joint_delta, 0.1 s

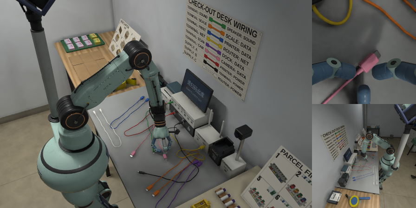R joints 1 48 117 120 -34 40, 387 -128 20, -12 -48 -87, -95 -21 25, 24, tips 0 -20 133, 17 10 132, -18 10 132. Torso joints 322. Base. Camera -78 -919 1112, 36 68 -63, 88 -47 0

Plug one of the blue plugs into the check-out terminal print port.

R473451530504493470499i501500500m501500500
